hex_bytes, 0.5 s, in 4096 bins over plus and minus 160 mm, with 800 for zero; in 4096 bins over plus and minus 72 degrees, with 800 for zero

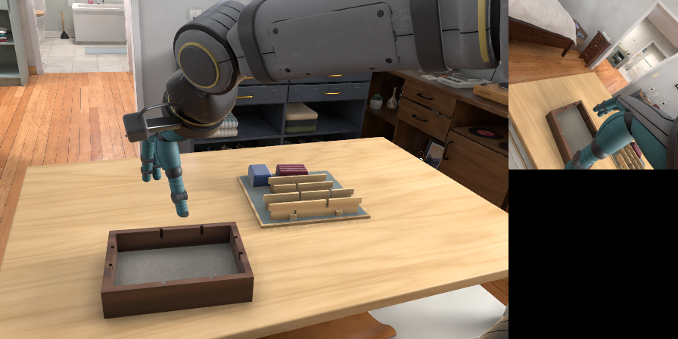R -94 253 454, 0 100 0, -55 0 83, 81, tips 13 -10 103, 18 89 104, 3 89 105. Base. Camera 503, 3 43 90, 100 -6 0

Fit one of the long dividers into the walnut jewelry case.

7F0815807803802800000800800800800800800800800800B772B26C7
